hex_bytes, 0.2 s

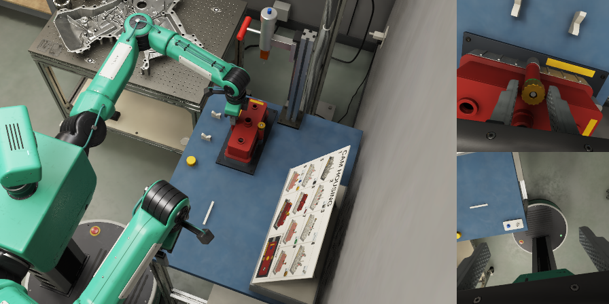R -116 1148 397, 0 100 0, -34 0 -94, 110. L 33 1543 982, -1 100 0, 25 0 97, 36. Base. Camera 1672, 1 88 48, 100 -1 0

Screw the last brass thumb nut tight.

8008008008008008000008047F87FD7EF7F5387ABF800800800
